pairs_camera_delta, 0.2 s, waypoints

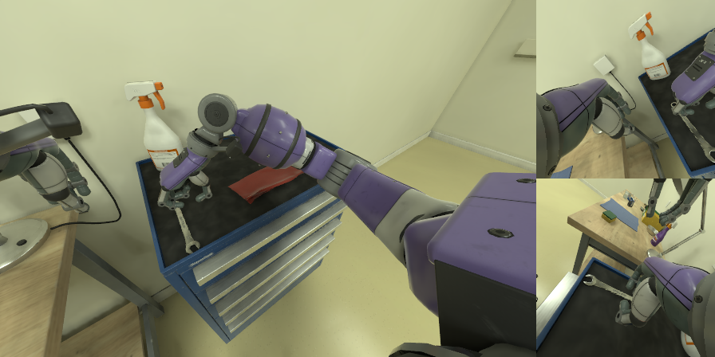R -181 61 420, -1 76 65, -89 28 -35, 14, tips 17 27 106, 17 67 107, 6 43 74, -10 40 66. L -288 29 271, -9 68 72, 63 60 -49, 19, tips 15 -30 124, 21 -63 125, 4 -63 125, -13 -64 122. Camera 375, 0 -76 -65

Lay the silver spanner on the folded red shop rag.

R: position x=-24 y=+13 z=-6 rotation rx=+0.0 ry=-4.2 rz=-4.3 grip=+1 thumb thumb_x=+0 thumb_y=+0 thumb_z=+0 index index_x=+0 index_y=+1 index_z=+0 middle middle_x=+1 middle_y=+0 middle_z=+0 ring ring_x=+0 ring_y=+1 ring_z=+0 | L: position x=+0 y=+0 z=+0 grip=-1 thumb thumb_x=+0 thumb_y=-1 thumb_z=-1 middle middle_x=+0 middle_y=+0 middle_z=-1 ring ring_x=+0 ring_y=+0 ring_z=+0
